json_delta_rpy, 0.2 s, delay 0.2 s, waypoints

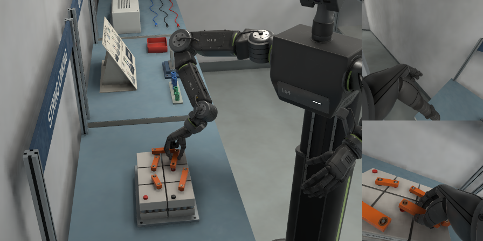R 399 -332 116, 29 15 -94, 58 -81 5, 16, tips 13 24 105, 20 53 106, 5 53 106, -8 34 52, -18 33 47. L 507 252 396, 31 -71 -64, -89 -44 6, 81, tips 13 10 103, 18 -89 104, 3 -89 105, -11 -90 102, -24 -88 86. Base. Camera 1384 696 1112, -61 -61 -51, -70 71 -2

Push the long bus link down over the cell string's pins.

{"right": {"position": {"x": 0.0, "y": 0.4, "z": -16.0}, "grip": 0.01, "thumb": {"thumb_x": 1.2, "thumb_y": 12.3, "thumb_z": -3.1}, "index": {"index_x": -1.5, "index_y": -5.8, "index_z": -1.3}, "middle": {"middle_x": 0.0, "middle_y": -5.0, "middle_z": -1.9}, "ring": {"ring_x": 0.0, "ring_y": -0.2, "ring_z": -0.5}, "little": {"little_x": 0.5, "little_y": 0.6, "little_z": -1.4}}, "left": {"position": {"x": -0.8, "y": 0.1, "z": 0.3}, "rotation": {"roll": 0.0, "pitch": -0.1, "yaw": 0.0}}, "base": {"forward": 0.4, "left": -0.4, "turn_left": 0.0}}
